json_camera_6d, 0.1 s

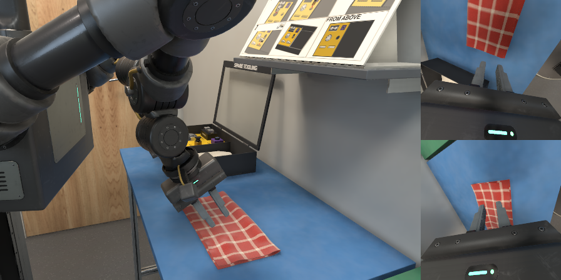R 12 151 616, 46 77 44, -81 57 -15, 24. L -82 79 845, 34 85 41, -87 45 -22, 24. Base. Camera 434, 1 -95 -30
{"right": {"position": [0.012, 0.151, 0.616], "rotation": [0.367, 0.281, -0.887, -0.808, 0.568, -0.154], "gripper": 0.024}, "left": {"position": [-0.082, 0.079, 0.845], "rotation": [0.367, 0.280, -0.887, -0.867, 0.449, -0.217], "gripper": 0.024}, "base": [0.000, 0.000, 0.000]}

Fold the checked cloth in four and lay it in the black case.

{"right": {"position": [0.012, 0.151, 0.617], "rotation": [0.367, 0.281, -0.887, -0.808, 0.569, -0.154], "gripper": 0.024}, "left": {"position": [-0.082, 0.079, 0.845], "rotation": [0.367, 0.280, -0.887, -0.866, 0.450, -0.217], "gripper": 0.024}, "base": [0.000, 0.000, 0.000]}
